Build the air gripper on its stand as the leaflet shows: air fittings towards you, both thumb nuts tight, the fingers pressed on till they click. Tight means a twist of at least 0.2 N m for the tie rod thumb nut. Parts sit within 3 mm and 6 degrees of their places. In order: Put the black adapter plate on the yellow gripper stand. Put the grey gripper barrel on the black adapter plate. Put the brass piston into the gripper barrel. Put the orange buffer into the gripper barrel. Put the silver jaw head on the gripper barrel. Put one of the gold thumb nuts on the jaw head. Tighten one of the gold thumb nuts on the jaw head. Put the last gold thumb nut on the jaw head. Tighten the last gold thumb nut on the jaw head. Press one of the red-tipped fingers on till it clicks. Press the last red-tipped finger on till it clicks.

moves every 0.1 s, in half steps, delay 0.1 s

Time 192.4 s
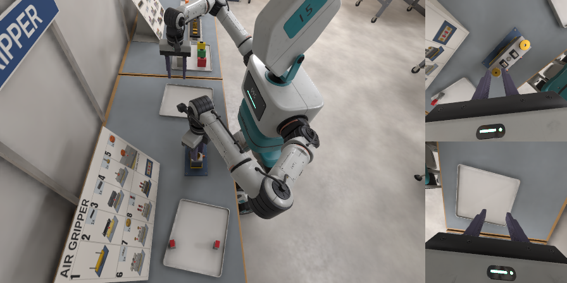C556 R475664452500600500400500495058e516604515 L504675352500600500547500588032e548615291

L500498500502386501500
L500500500500386500500e508480502
L500500500500386500500
L500500500500384500500
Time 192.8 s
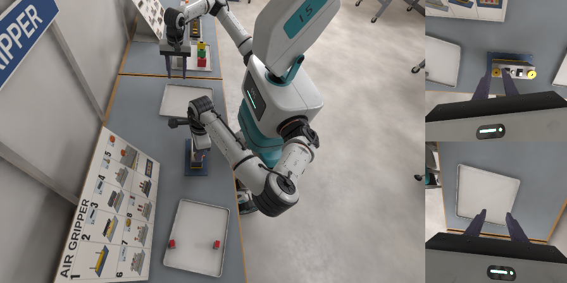C556 R475664452500600500400500495058e516604515 L504675352500600500463500593032e549611292

L500502500500386500500e507480504
L500504500500388500500
L500508500500398500500
L500512500502414501468e505490503
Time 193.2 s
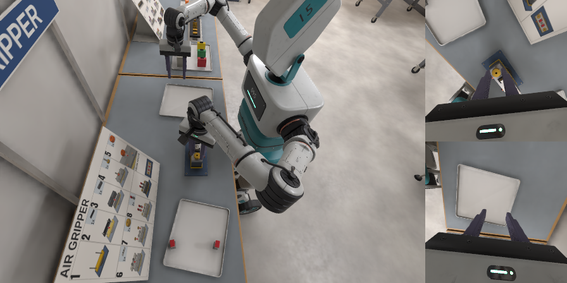C556 R475664452500600500400500495058e516604515 L504676352500600500406500533032e550607293

L500510500502450501500e505490503
L500502500500482500500
L500500500500498500500
hold
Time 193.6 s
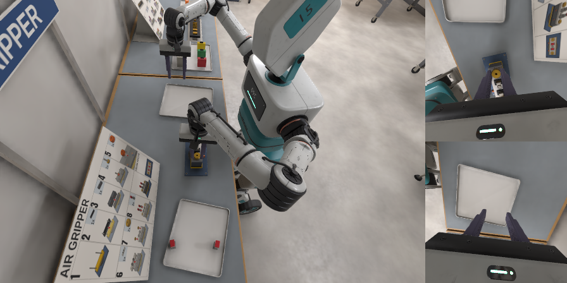C556 R475664452500600500400500495058e516604515 L504677352500600500400500502025e551605294

hold
L500500500500506500500
L500500500500536500500
L500500500500570500500
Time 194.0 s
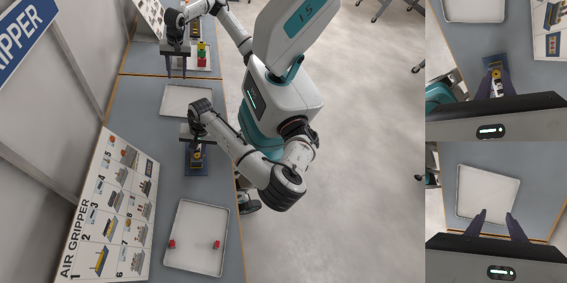C556 R475664452500600500400500495058e516604515 L504677352500600500400500508025e551605294

L500500500500596500500
L500500500500608500500e496516495
L500500500500614500500
L502500501500614500500
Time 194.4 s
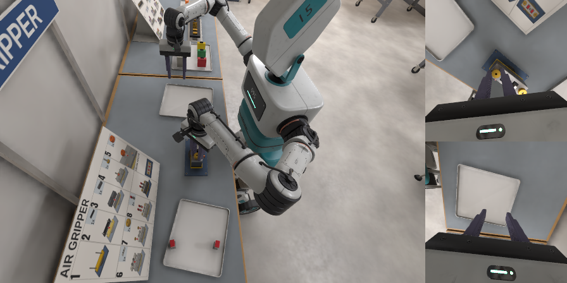C556 R475664452500600500400500495058e516604515 L504677352500600500431500573025e550609292

L502500501500614500500e493518496
L502500501500614500500
L502500501500614500500
L502500501500614500500e496514498
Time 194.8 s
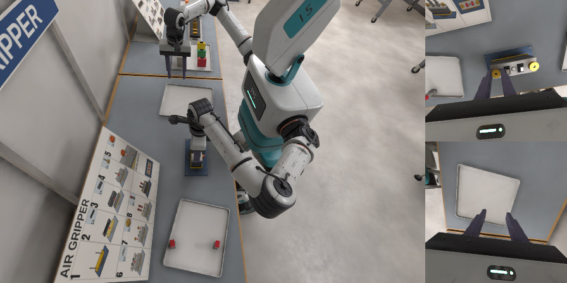C556 R475664452500600500400500495058e516604515 L504677352500600500511500599025e548613291

L501500498500616500500
L501500498500616500500
L501500498500614500500e494514499
L501500498500614500500
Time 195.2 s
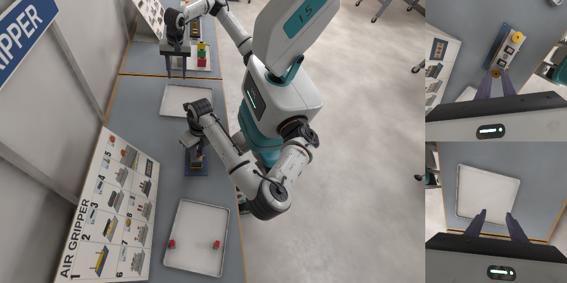C556 R475664452500600500400500495058e516604515 L504677352500600501583500556025e547617291

L501500498500614500500
L501500498500614500500e496514500
L501500498500614500500
L501500498500614500500
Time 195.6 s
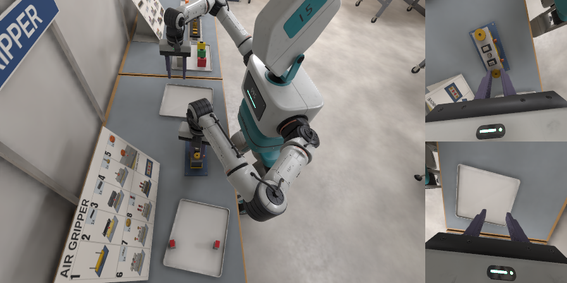C556 R475664452500600500400500495058e516604515 L504677352500600500596500473025e546620291

L501500498500614500500e495512502
L501500498500614500500
L500500500500614500500e498508499
L498500499500616500500
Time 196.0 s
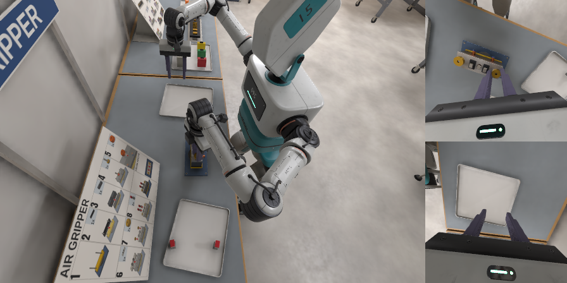C556 R475664452500600500400500495058e516604515 L504677352501600500542500409025e545624291

L498500499500616500500
L500500500500612500500
L500500500500602500500e498508499
L500500500500586500500
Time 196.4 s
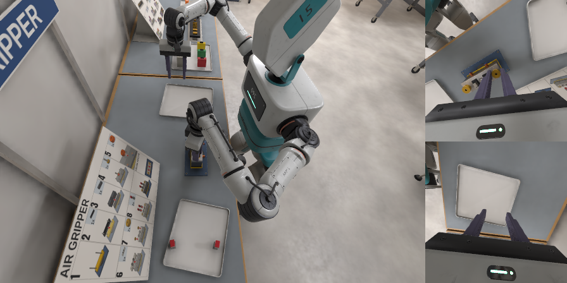C556 R475664452500600500400500495058e516604515 L504677352500600500459500409025e544627291

L500500500500550500500
L500500500500518500500
hold
hold
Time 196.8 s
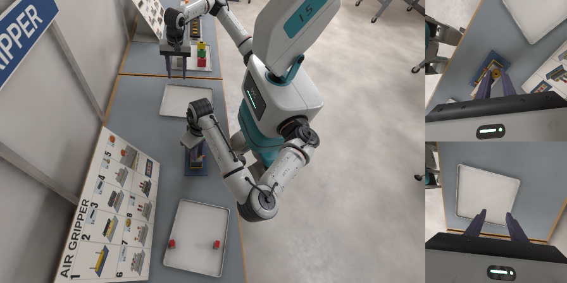C556 R475664452500600500400500495058e516604515 L504677352500600499433500426025e544628291

L500500500500500500510
L500500500500500500507
hold
hold
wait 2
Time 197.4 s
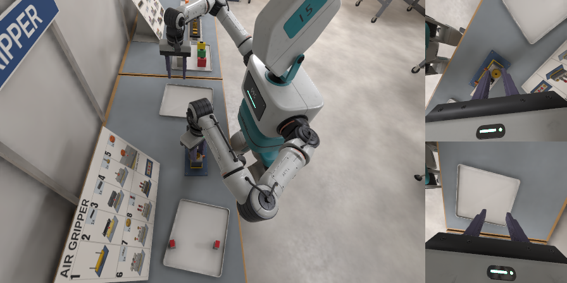C556 R475664452500600500400500495058e516604515 L504677352500600499432500426032e543628291

L500500500500494500500
L500494500500462500500
L500488500500428500500
L500488500500406500500e504480500
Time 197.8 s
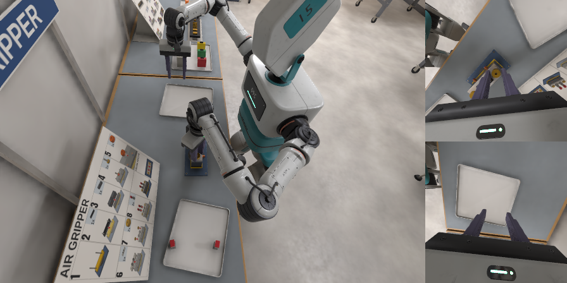C556 R475664452500600500400500495058e516604515 L504676352500600500448500414032e544627291

L499492502499392502500e508476498
L499496502499386502500e508480498
L500500500500386500500
L498500499502386501500
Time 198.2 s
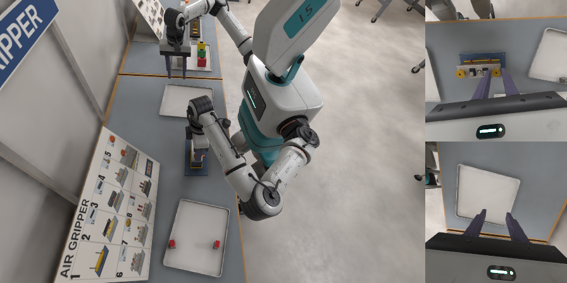C556 R475664453500600500400500495058e516604515 L504675352500600499526499404032e545623291

L500500500500386500500
L502500501500386500500e506480501
L500500500500386500500
L500498500500386500500
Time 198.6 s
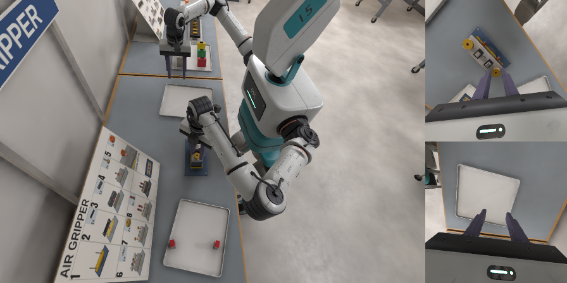C556 R475664452500600500400500495058e516604515 L504675352500600500591500458032e546620291

L500500500500384500500e506482501
L500500500500384500500
L500500500500386500500
L500500500500386500500
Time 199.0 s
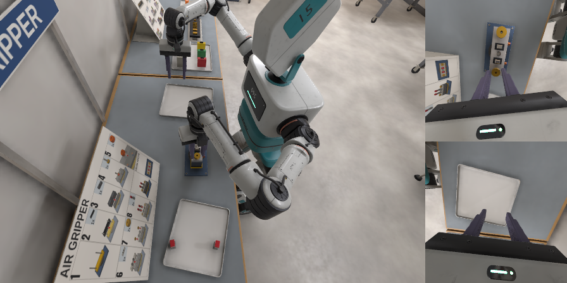C556 R475664452500600500400500495058e516604515 L504675352500600500591500542032e547617291

L500500500500386500500e508480502
L500500500500386500500
L500500500500386500500
L500500500500386500500e508480502
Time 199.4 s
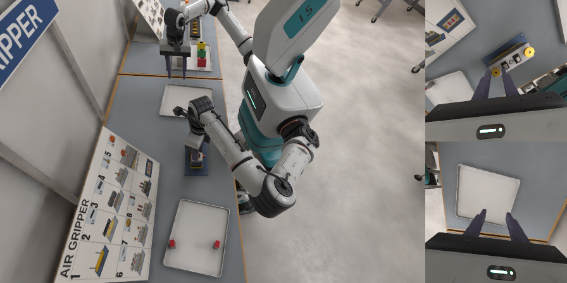C556 R475664452500600500400500495058e516604515 L504675352500600500526500596032e548613292

L500498500502386501500
L500498500500386500500
L500500500500386500500e506480506
L499502502500386500500
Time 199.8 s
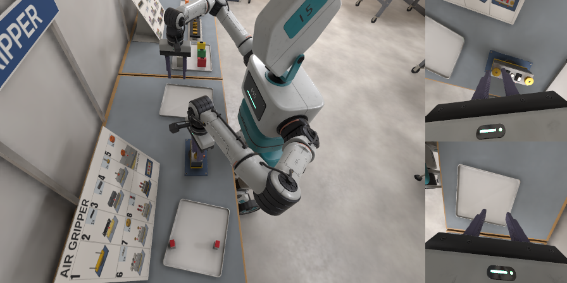C556 R475664452500600500400500495058e516604515 L504675352500600500444500583032e550609292

L500504500500388500500e508478506
L498510499502398501500
L500512500502414501468
L503510499500448500500
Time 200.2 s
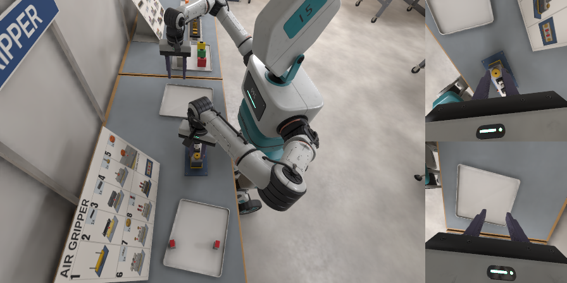C556 R475664452500600500400500495058e516604515 L504677352500600500401500517032e551605294

L500502500
hold
L500500500
hold
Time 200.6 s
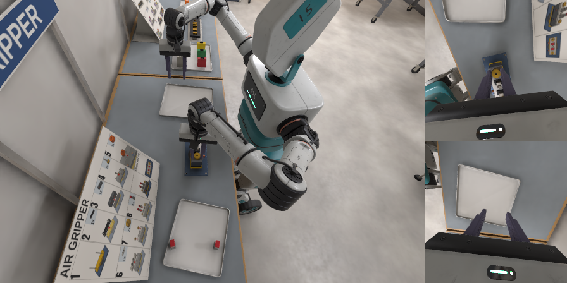C556 R475664452500600500400500495058e516604515 L504677352500600500400500502025e551604294

L500500500500506500500
L500500500500536500500
L500500500500570500500e497508496
L500500500500596500500
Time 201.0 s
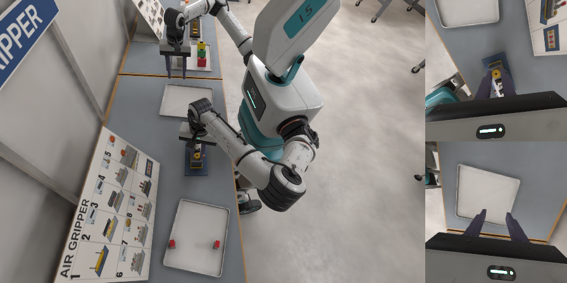C556 R475664452500600500400500495058e516604515 L504677352500600500402500521025e551605294

L500500500500608500500
L500500500500614500500e494520494
L500500500500614500500
L500500500500614500500
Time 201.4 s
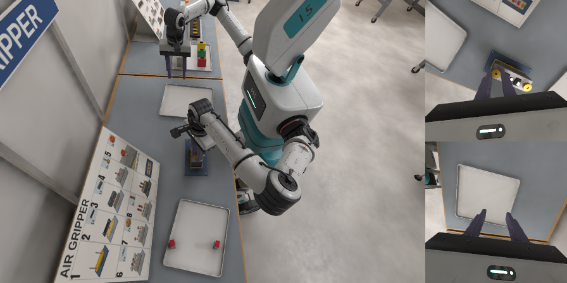C556 R475664452500600500400500495058e516604515 L504677352499600500449500586025e550609292

L500500500500614500500e495516497
L500500500500614500500
L500500500500614500500
L500500500500616500500e494514499
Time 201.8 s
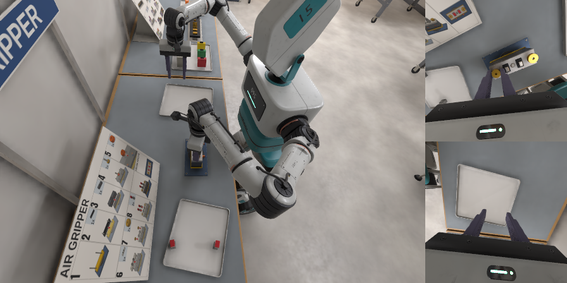C556 R475664452500600500400500495058e516604515 L504677352500600501532500595025e549613291

L500500500500614500500
L500500500500614500500
L500500500500614500500e493516501
L501500498500614500500
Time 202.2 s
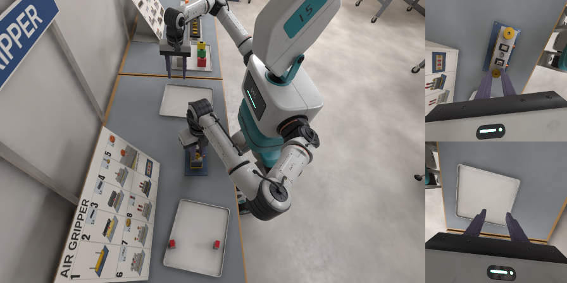C556 R475664452500600500400500495058e516604515 L504678352500600501593500537025e547617291

L501500498500614500500
L501500498500616500500e496512500
L500500500500616500500
L500500500500614500500
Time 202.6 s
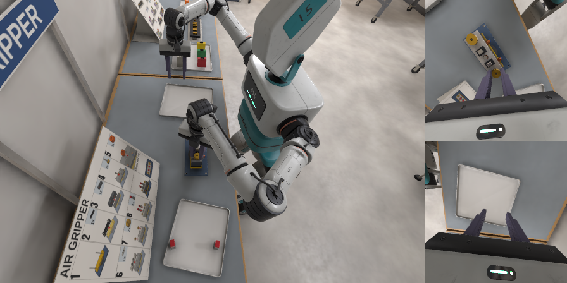C556 R475664452500600500400500495058e516604515 L504678352501600500588500452025e546620291

L500500500500614500500e496512500
L500500500500614500500
L500500500500614500500e498508499
L500500500500614500500
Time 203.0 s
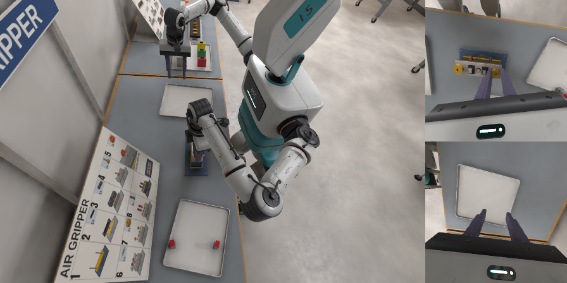C556 R475664452500600500400500495058e516604515 L504678352501600500521500402025e545624291

L500500500500612500500
L500500500500604500500
L500500500500586500500e498508499
L500500500500550500500
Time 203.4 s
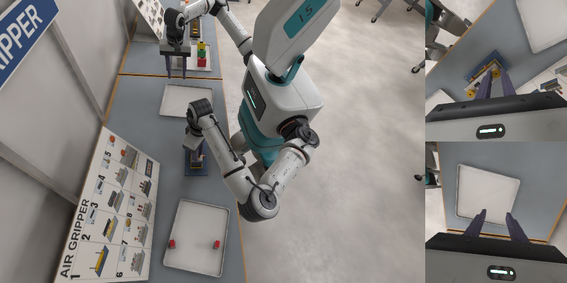C556 R475664452500600500400500495058e516604515 L504678352500600499444500417025e544627291

L500500500500518500500
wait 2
L500500500500500500510
L500500500500500500508
hold
